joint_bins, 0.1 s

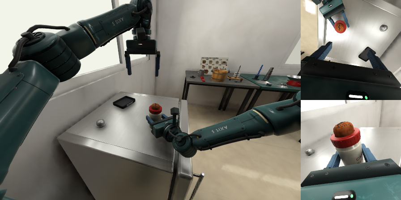R joints 106 16 -126 115 -11 -58 -54, 515 73 903, 79 59 -14, 60 -80 0, 60. L joints 121 13 -90 46 -72 115 -143, 540 130 1110, 0 0 -100, 0 100 0, 110. Torso joints 254. Base. Camera 119 17 1210, 87 17 -47, 19 -98 0

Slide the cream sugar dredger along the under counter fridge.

129 128 128 128 129 128 128 115 133 129 116 134 140 121 132 181 127 128 128 128
